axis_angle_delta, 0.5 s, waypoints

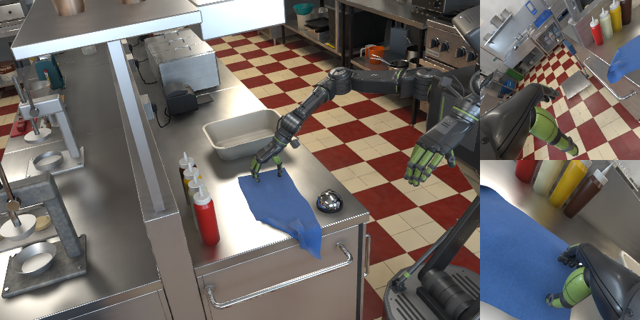R 628 -332 916, 2 0 -100, 99 -12 2, 70, tips 15 4 124, 21 89 126, 4 89 125, -13 90 121, -27 89 109. L 423 271 1230, 0 0 -100, -100 0 0, 96, tips 15 12 123, 21 -106 124, 4 -106 125, -13 -107 122, -28 -104 102. Camera 1050 969 1836, -20 -83 -52, -94 31 -12

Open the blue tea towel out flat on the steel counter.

right position: 0.2 1.9 -0.2; rotation: -0.34 -0.78 0.53 0.1; gripper: 7.0; thumb: 0.0 0.0 0.0; index: 0.0 0.0 0.0; middle: 0.0 0.0 0.0; ring: 0.0 0.0 0.0; little: 0.0 0.2 -0.1
left position: 0.0 0.1 0.0
